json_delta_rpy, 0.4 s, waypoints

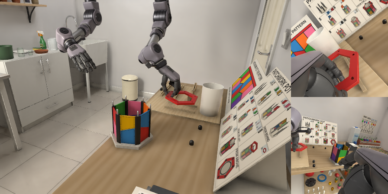R 349 12 183, -17 43 -89, 63 73 24, 96, tips 15 -12 123, 26 105 124, 5 106 125, -16 106 122, -40 102 103. L 243 401 74, 0 -1 -100, 0 -100 1, 16, tips 14 -32 124, 22 -63 126, 5 -63 125, -12 -42 56, -28 -40 51. Base. Camera 1099 631 426, -85 -36 -39, -40 92 2

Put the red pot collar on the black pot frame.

{"right": {"position": {"x": 0.1, "y": 0.0, "z": 0.0}, "thumb": {"thumb_x": -0.1, "thumb_y": 0.1, "thumb_z": 0.0}, "index": {"index_x": 0.0, "index_y": -0.1, "index_z": 0.0}, "middle": {"middle_x": 0.0, "middle_y": -0.1, "middle_z": 0.0}, "ring": {"ring_x": 0.0, "ring_y": -0.1, "ring_z": 0.0}}, "left": {"position": {"x": 0.6, "y": -3.9, "z": 28.7}, "rotation": {"roll": 0.3, "pitch": 0.1, "yaw": -3.1}, "grip": 0.01, "thumb": {"thumb_x": 4.4, "thumb_y": -29.2, "thumb_z": -11.8}, "index": {"index_x": -1.0, "index_y": 17.0, "index_z": -6.0}, "middle": {"middle_x": 0.0, "middle_y": 12.6, "middle_z": -5.6}, "ring": {"ring_x": 0.1, "ring_y": -0.1, "ring_z": -0.1}, "little": {"little_x": 0.4, "little_y": 0.7, "little_z": 0.6}}, "base": {"forward": 0.2, "left": 0.0, "turn_left": 0.0}}
